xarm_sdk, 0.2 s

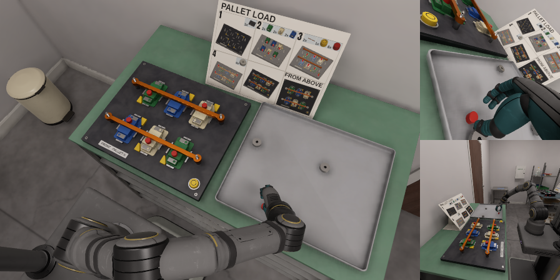R 380 -334 52, 0 0 -100, 87 50 0, 30, tips 13 18 105, 20 61 106, 5 61 105. Base. Camera 162 -325 869, 36 26 -90, 47 -88 -7
arm.set_servo_cartesian([379.8, -333.8, 52.4, 179.9, -0.1, 119.8])
arm.set_gripper_position(316)
arm.move_thumb(12.7, 18.2, 104.6)
arm.move_index(20.3, 60.6, 105.5)
arm.move_middle(5.4, 60.8, 105.4)
base.move(0.0, 0.0, 0.0)

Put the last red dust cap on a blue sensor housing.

arm.set_servo_cartesian([379.3, -332.9, 36.2, 179.9, -0.1, 119.8])
arm.move_thumb(13.1, 17.5, 104.6)
arm.move_index(20.2, 60.7, 105.5)
arm.move_middle(5.4, 60.6, 105.4)
base.move(0.0, 0.1, 0.0)
